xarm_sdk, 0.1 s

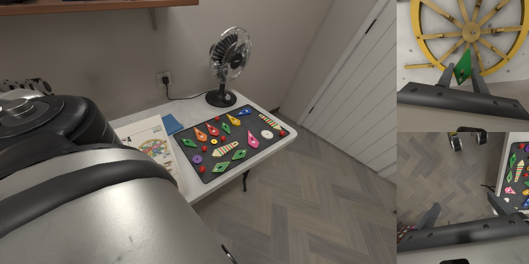R 384 -121 1138, 0 0 -100, 0 100 0, 110. L -30 750 820, 0 0 -100, -86 50 0, 41. Base. Head 49 46. Camera 93 60 1269, 46 52 -72, 75 -66 0
right.set_servo_cartesian([384.4, -120.6, 1138.3, 180.0, 0.0, -180.0])
right.set_gripper_position(850)
left.set_servo_cartesian([-30.0, 749.7, 819.6, 179.9, -0.1, -120.3])
left.set_gripper_position(315)
base.move(0.0, 0.0, 0.0)
head.move(48.7, 45.9)

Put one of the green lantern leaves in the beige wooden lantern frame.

right.set_servo_cartesian([384.4, -120.5, 1138.3, 180.0, 0.0, -180.0])
left.set_servo_cartesian([-30.6, 749.0, 807.6, 179.9, -0.2, -120.2])
left.set_gripper_position(239)
base.move(0.3, 0.0, 0.0)
head.move(48.6, 45.9)
